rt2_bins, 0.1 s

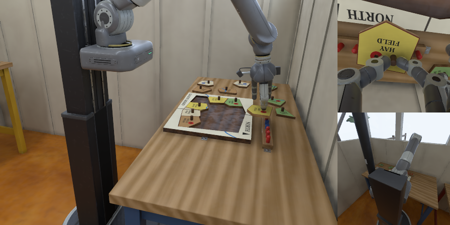R 649 144 109, 15 4 -99, -8 100 2, 7, tips 0 -17 175, 30 95 176, 0 13 178, -30 95 176. Base. Camera 578 -990 517, -27 88 -39, 96 29 1

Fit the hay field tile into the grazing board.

0 112 133 127 128 128 130 255 128 128 128 128 128 128 128 128 128 128 128 128 128 128 128
